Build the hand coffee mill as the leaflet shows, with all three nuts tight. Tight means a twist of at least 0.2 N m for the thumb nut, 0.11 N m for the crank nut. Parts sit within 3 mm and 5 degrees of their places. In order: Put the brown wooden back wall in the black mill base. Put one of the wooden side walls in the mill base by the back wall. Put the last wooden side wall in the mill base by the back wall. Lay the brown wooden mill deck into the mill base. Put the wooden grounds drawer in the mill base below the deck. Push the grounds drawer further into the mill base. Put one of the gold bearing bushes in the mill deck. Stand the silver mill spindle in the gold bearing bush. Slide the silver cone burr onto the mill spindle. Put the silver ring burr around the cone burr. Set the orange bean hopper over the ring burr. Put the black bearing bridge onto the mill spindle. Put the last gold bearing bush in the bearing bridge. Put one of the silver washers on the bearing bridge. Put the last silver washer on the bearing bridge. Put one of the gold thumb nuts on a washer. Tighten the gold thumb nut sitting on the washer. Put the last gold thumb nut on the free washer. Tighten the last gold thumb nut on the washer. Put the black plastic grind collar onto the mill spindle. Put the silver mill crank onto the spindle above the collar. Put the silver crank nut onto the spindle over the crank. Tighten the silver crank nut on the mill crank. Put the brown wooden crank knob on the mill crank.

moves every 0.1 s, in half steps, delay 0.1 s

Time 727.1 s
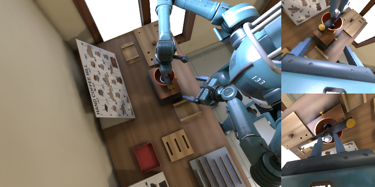C572 R505757359500600498511498401037e511714433 L533755337440568541557500582100e576683247

R499476503
R498474504500498500500
R495480512500490500500
R492490526502482499500
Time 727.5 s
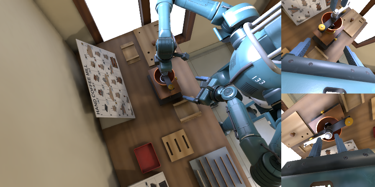C572 R505752359500600498512498401038e511712433 L533755337440568541557500582100e576683247

R491498537500476500504
R491500544500470500500
R490502547500468500500
R491502544500468500500
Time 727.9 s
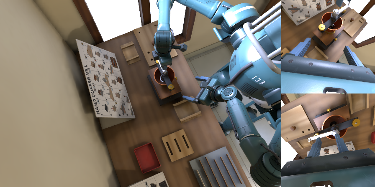C572 R503750367500600498529498404042e514713440 L533755337440568541557500582100e576683247

R491502544500468500500
R491502544500468500500
R493502543500468500500
R492502542500468500500
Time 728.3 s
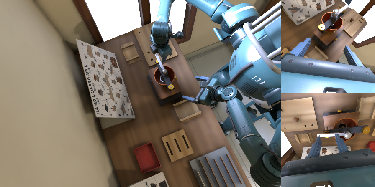C572 R501751377500600498551498414042e519715448 L533755337440568541557500582100e576683247

R490502543500468500500
R490502543501470502500
R491502544501470502500
R490504547500468500504
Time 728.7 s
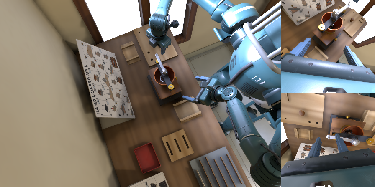C572 R499751386500600498570498429042e524717454 L533755337440568541557500582100e576683247

R488504548500468500500
R486504547502468499500
R486506545502468499500
R490510543500468500500
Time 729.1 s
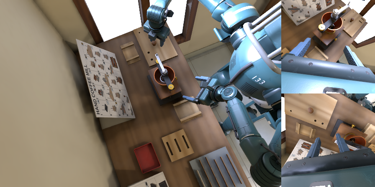C572 R497752397501600499585499448046e531719460 L533755337440568541557500582100e576683247

R492520542500468500500
R492530539500468500500
R495532535500468500500
R497534534500468500504
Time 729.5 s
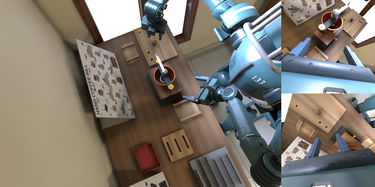C572 R495756406501600499595498470046e537721465 L533755337440568541557500582100e576683247

R497534534500470500500
R494536533501470502500
R491536533501468502500
R491538533500468500500
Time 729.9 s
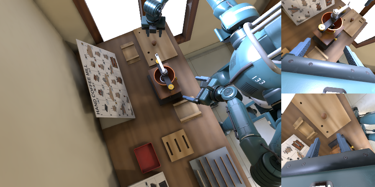C572 R494764413501600499600499494050e543722469 L533755337440568541557500582100e576683247

R492536534500468500500
R494536533500468500500
R496538530500472500500
R498540524500476500500
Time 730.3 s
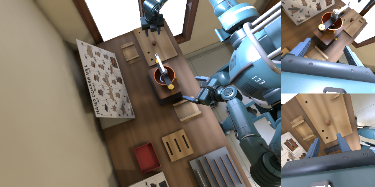C572 R492772421502600500598499518050e547722471 L533755337440568541557500582100e576683247

R500546516500482500500
R501550506500490500500
R503552501500494500500
R503552501500494500500
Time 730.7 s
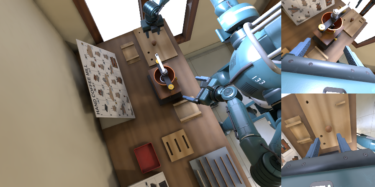C572 R492782424502600500595498532050e549723472 L533755337440568541557500582100e576683247

R503550501500494500500
R503544501501494502500
R500532500
R497518499498498501500
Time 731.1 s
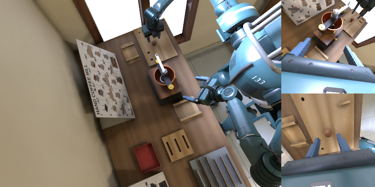C572 R493793425502600500593498536050e549724472 L533755337440568541557500582100e576683247

R500510500
hold
R500500500
hold
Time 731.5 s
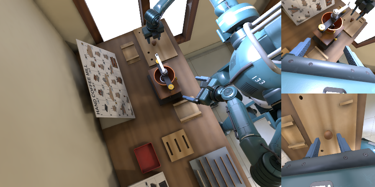C572 R492796425501600500593499537050e548724472 L533755337440568541557500582100e576683247

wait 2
R500500500500500500503
R500504500500500500497
R502510499
R501514497500500500491
